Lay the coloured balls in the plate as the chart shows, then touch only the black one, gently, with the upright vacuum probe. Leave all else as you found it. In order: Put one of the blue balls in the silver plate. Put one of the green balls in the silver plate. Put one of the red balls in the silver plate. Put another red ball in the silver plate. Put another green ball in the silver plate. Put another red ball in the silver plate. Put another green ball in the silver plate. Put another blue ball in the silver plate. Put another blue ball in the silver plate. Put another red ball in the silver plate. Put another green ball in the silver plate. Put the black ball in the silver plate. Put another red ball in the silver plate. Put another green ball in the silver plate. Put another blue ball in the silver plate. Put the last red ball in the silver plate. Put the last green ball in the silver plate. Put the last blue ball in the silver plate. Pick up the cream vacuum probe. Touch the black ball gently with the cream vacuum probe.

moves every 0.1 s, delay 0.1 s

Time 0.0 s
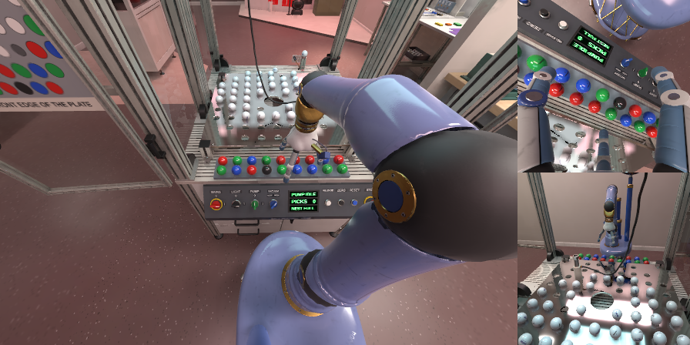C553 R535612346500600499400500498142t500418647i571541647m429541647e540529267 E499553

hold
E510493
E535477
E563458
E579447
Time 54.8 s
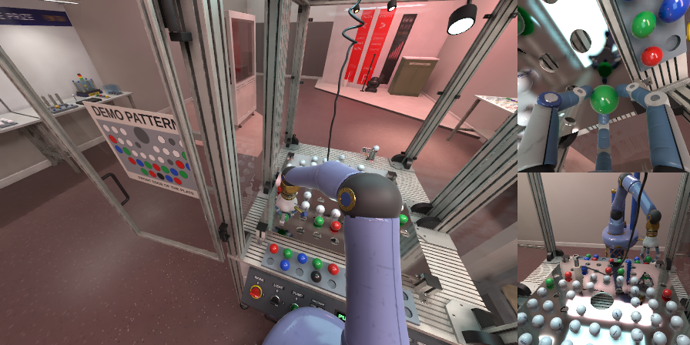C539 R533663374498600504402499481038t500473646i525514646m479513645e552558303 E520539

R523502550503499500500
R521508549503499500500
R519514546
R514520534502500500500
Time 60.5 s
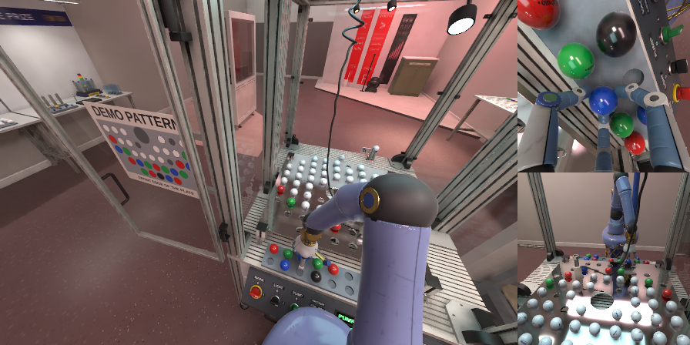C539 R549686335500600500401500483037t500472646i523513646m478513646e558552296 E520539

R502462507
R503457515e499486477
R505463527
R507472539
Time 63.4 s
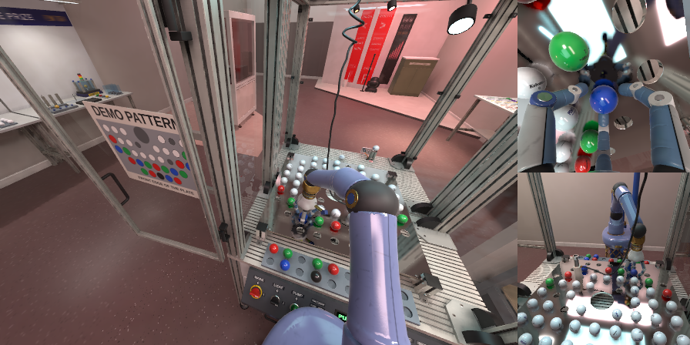C539 R558675381500600500401500483052t500465646i529517646m471517646e563570312 E520539

R499487498
R497475494
R490472480
R482476466
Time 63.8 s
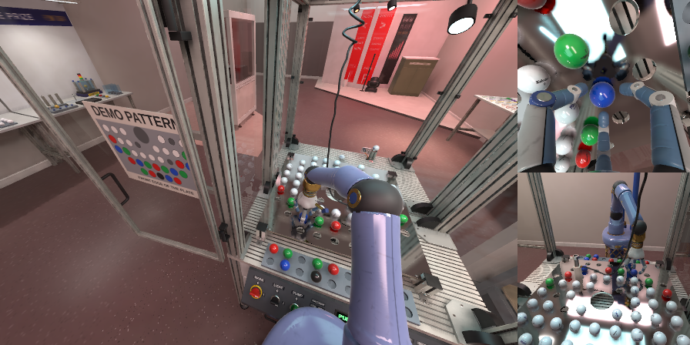C539 R557670380500600500401500483054t500465646i530517646m470517646e563567309 E520539

R477484457
R475492454
R475498453
R475500453
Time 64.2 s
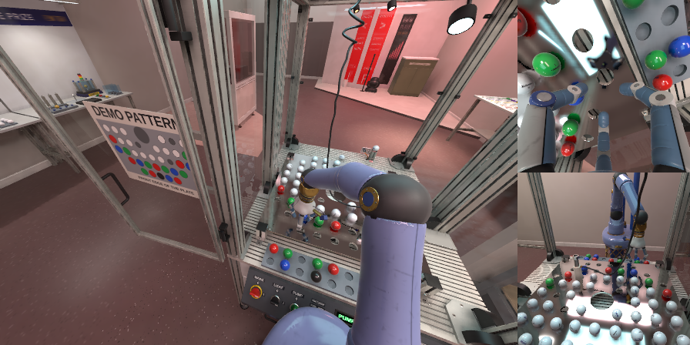C539 R549663364500600501401500483054t500465646i530517646m470517646e559553297 E520539

R474500453
R475502453
R475509454
R477516457
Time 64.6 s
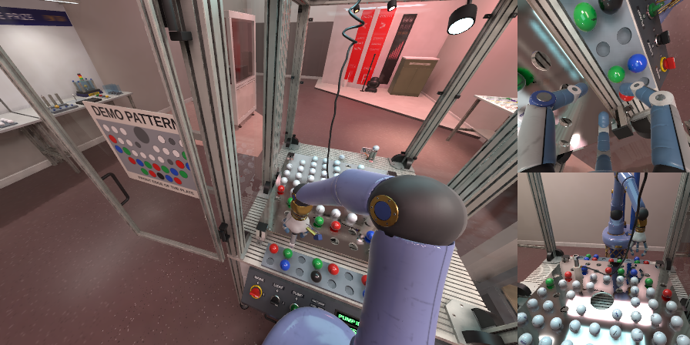C539 R538663344500600501401501483054t500465646i530517646m470517646e554545286 E520539

R483526468
R489532479
R494528490
R498519497
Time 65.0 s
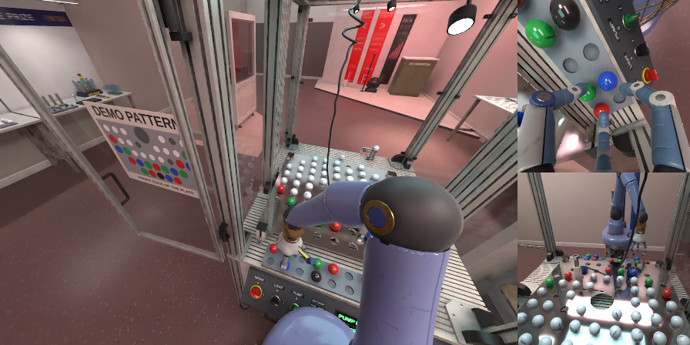C539 R531674329500600500401500483054t500465646i530517646m470517646e549545286 E520539

R500509500
R501503500
hold
hold
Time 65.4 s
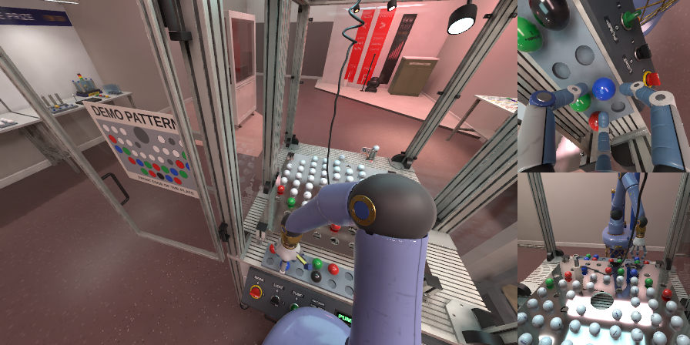C539 R530679329500600500401500483054t500465646i530517646m470517646e549547289 E520539

R501508499t500502500i499499500m502499500
R501516498t500504500i497498500m504498500
R501517498
R501514499t500504500i497498500m504498500
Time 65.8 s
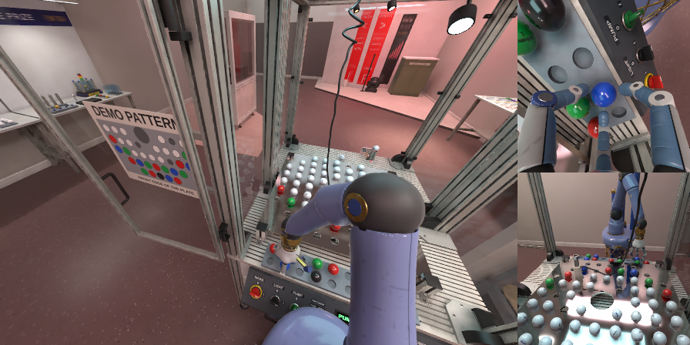C539 R530683328500600500401500483049t500468646i529516646m472516646e548549292 E520539

R501509499t500504500i497498500m504498500
R500504500t500504500i497498500m504498500
Ri497498500
R500500500t500501500i498499500m503498499
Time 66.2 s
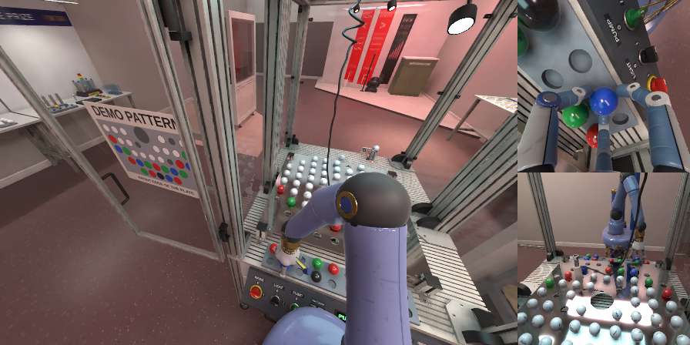C539 R531687328500600500401500483041t500472646i525514646m475514647e547551295 E520539

Rt500504498i495497498m507496497
Rt500507497i491495496m511494495
R500498500m510494496
R500495500
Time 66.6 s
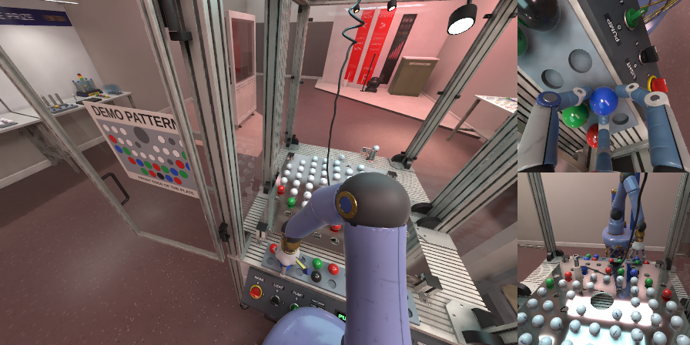C539 R531687328500600500401500483038t500473645i524513645m477514646e547551295 E520539

R500484500
R500472501e504485479
R500461507501499501500e506482473
R500457516
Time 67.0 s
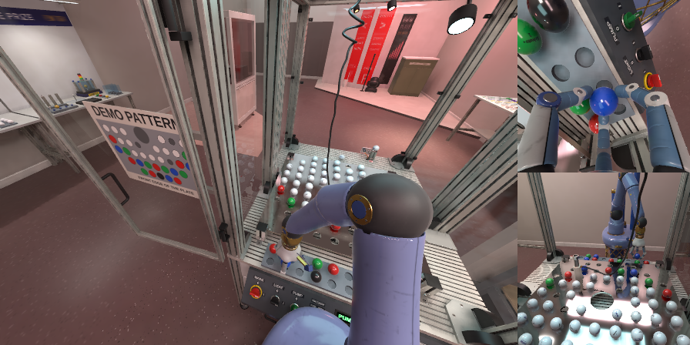C539 R531678328500600500401500483038t500473645i524513645m477513646e548547290 E520539

R501462530501499502500
R501472542502499502500
R500485549502499502500
R500494552503499502500
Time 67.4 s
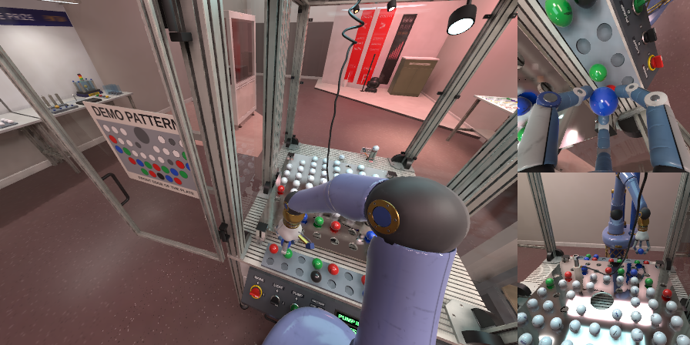C539 R531664343498600503402498482038t500473645i524513645m477513646e551544284 E520539

R501498553503498503500
R501499553504498503500
R501500553504499503500
R501500553504499502500
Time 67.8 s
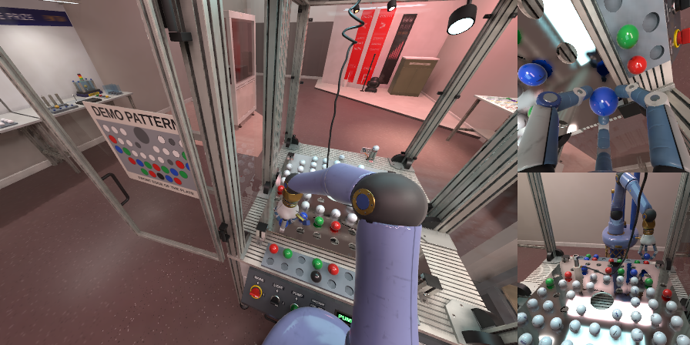C539 R530663365494600506402495479038t500473645i524513645m477513646e554552296 E520539

R501501553504499502500
R500501553504499503500
R500501553504499503500
R500503553504499502500
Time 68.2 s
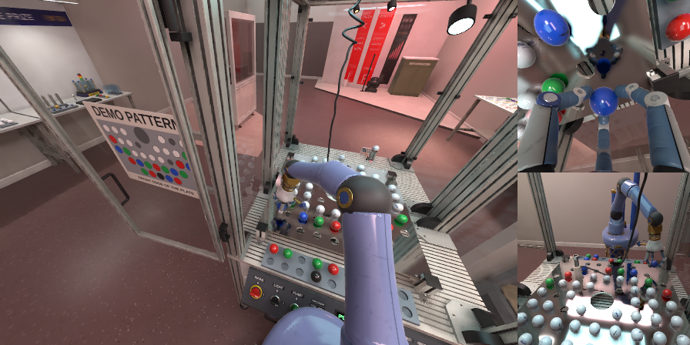C539 R531663388489599510403492477038t500473645i524513645m477513646e555564309 E520539

R499509551504499502500
R498516546
R498520534503500501500
R497522520
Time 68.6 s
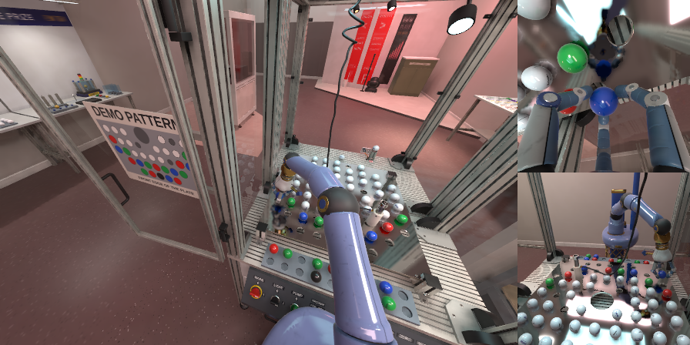C539 R530668408487598512404490476038t500473645i524513645m477513646e553585321 E520539

R497518510
R497514505
R499508502
hold
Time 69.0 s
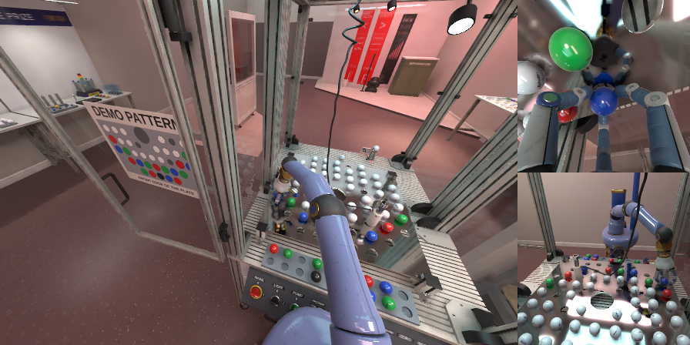C539 R529675412487598514404490476038t500473645i524513645m477513646e550595325 E520539

hold
hold
Rt500503499i496498499m504497499
Rt500499500i499500500m501500500
Ri501500500m499500500
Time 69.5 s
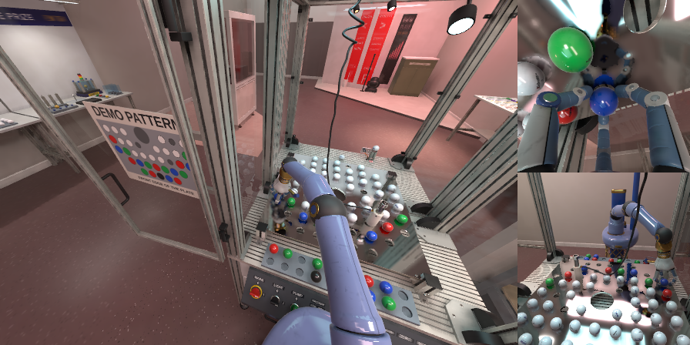C539 R529675412487598514403490476038t500473646i524513645m476513646e550595325 E520539

Rt500499500i501501500m499501500
Rt500498500i502501500m498501500
Rt500497500i502502500m498501500
Rt500495500i504503500m496503500
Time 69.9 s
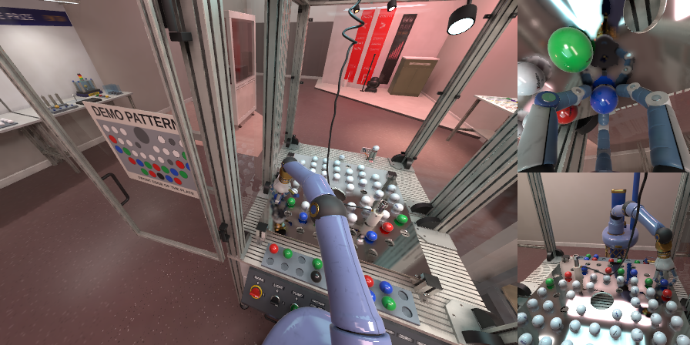C539 R529675412487598514403490476044t500470646i527515646m474515646e550595325 E520539

Ri504503500m496503500
Rt500496501i503502501
Rm498501501
R501494498
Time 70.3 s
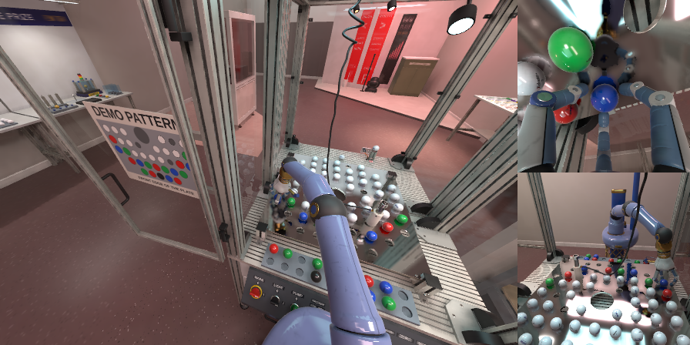C539 R529675412487598514403490476052t500466646i529517646m471517646e550595325 E520539

R502483494m499500500
R501474484500499500500
R498474470499498499500
R496480459498497498500
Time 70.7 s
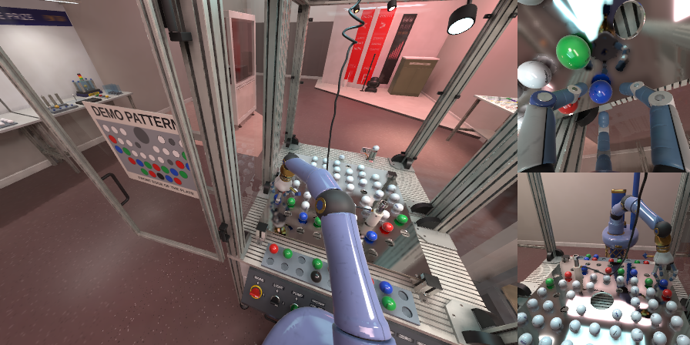C539 R529668408487598515404491475054t500465647i530517647m470517646e552587322 E520539

R494488453498496497500
R492495450497495496500
R491498449496494496500
R491499450496494496500
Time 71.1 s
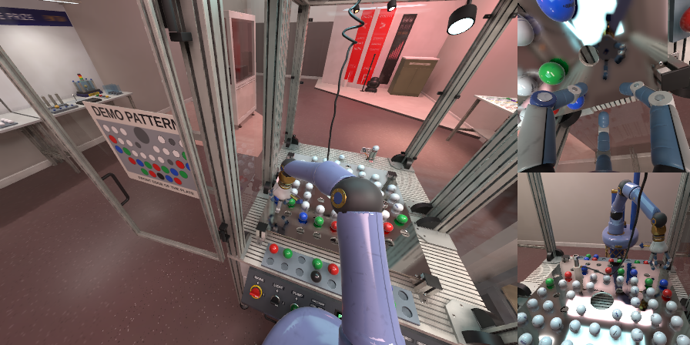C539 R527663388491599512405495469054t500465647i530517647m470517646e554567311 E520539

R491500450497494496500
R491501450497494496500
R491502450496494496500
R491507451496494496500
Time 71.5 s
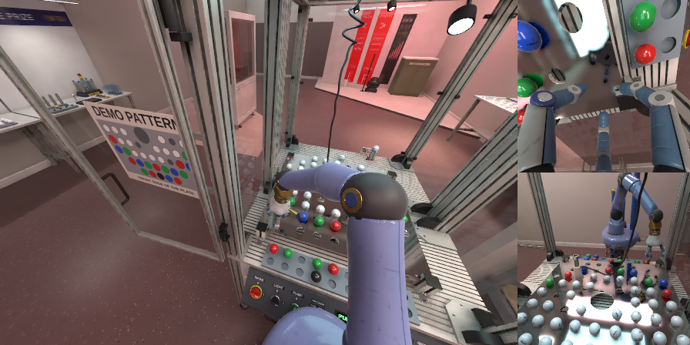C539 R523663366496600508408499461054t500465647i530517647m470517646e552555300 E520539

R491514453497494496500
R493522462497495497500
R496530475497497497500
R498530488
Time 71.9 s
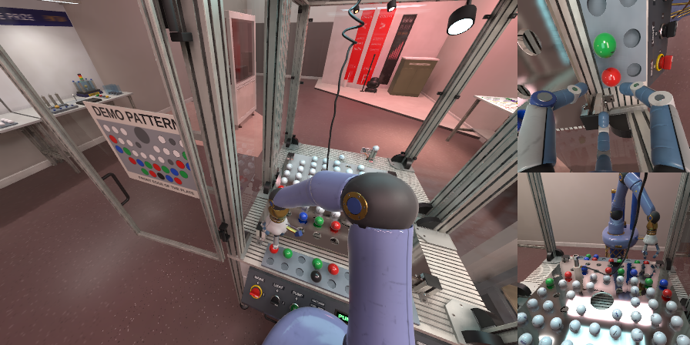C539 R520670348500600504411502454054t500465647i530517647m470517646e548550294 E520539

R499522496
R500513499500499500500
hold
hold
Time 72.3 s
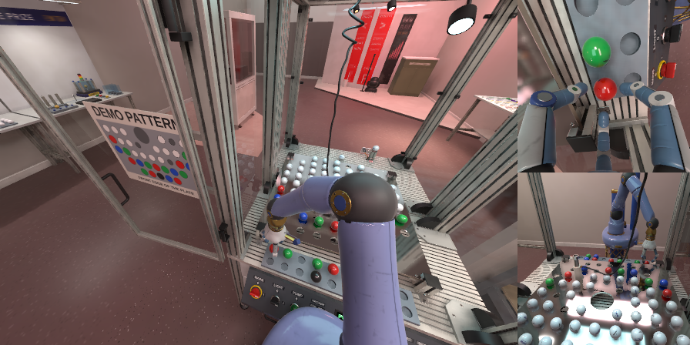C539 R520679346501600503412503453054t500465647i530517647m470517646e546554299 E520539

hold
R500508499t500503500i497499500m502499500e495503503
R500516498t500505500i495497500m504498500
R501517498t500505500
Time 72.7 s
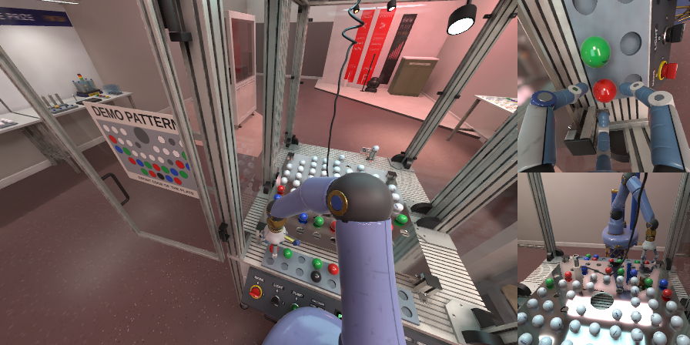C539 R520682346501600503412503453050t500467647i528516647m471517646e544555300 E520539

R501514499t500505500i496497500m504498500
R500509499t500504500i497498500m504498500
R499504500t500501500m501499500
R500501500t500504499i494497498m504497499
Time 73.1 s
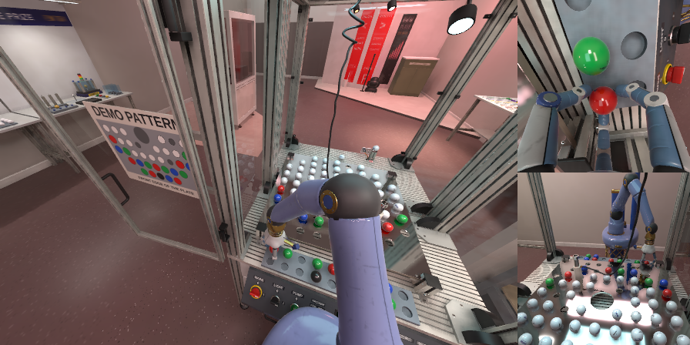C539 R520687345501600503412503453041t500471647i524514647m475515646e543557302 E520539

Rt500508497i491495496m508495497
Rt500509497i489494496m510494496
Ri491494496
R500498500
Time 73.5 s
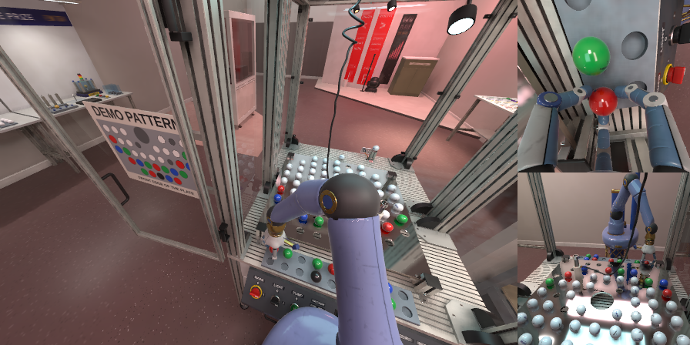C539 R520687345501600503412503453038t500473646i522513646m476513646e543558303 E520539

R500495500
R500484500
R500472500500501500500
R503462505500503500500
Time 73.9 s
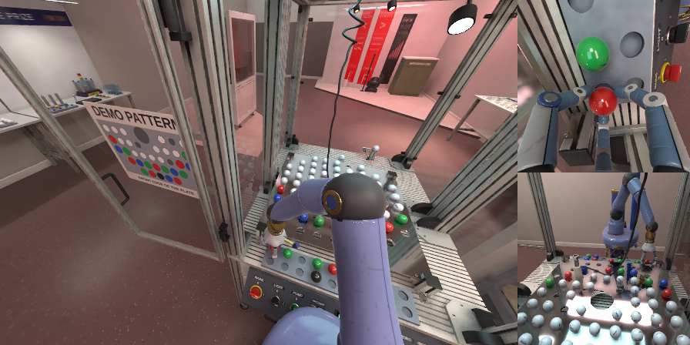C539 R520682345501600503412503453038t500473646i522513646m476513646e544556301 E520539

R507457513499504501500
R513462525499506501500
R518472536499508500500
R521484543499510500500
